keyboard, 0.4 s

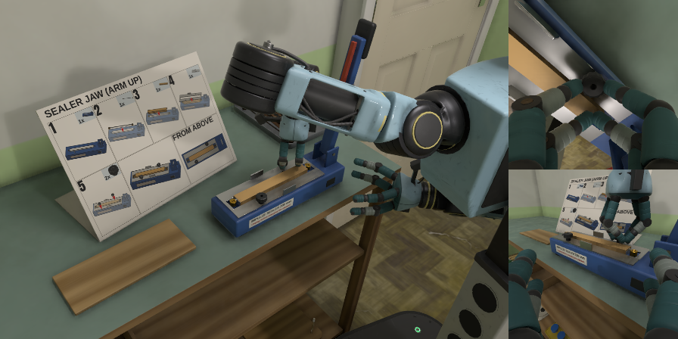R 259 665 802, -98 2 18, 18 -1 98, 112, tips 19 -66 131, 19 66 131, -19 66 131, -19 -66 131. L 114 672 898, 0 100 0, 12 0 99, 18, tips 18 17 130, 19 -17 131, -19 -6 127, -19 6 127. Base. Camera 757, 2 62 79, 100 -4 0

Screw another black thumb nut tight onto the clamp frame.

L> a5 s9 e29 x15
